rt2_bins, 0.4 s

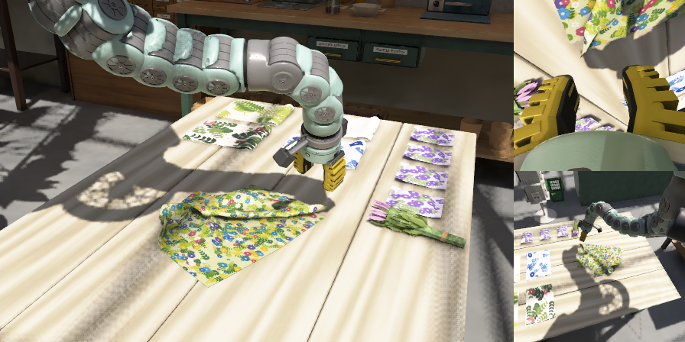R 671 -61 98, 21 35 -91, -43 87 24, 42. Camera 233 -797 513, 35 83 -44, 92 -39 2

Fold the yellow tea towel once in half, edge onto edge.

0 128 127 131 128 128 128 136
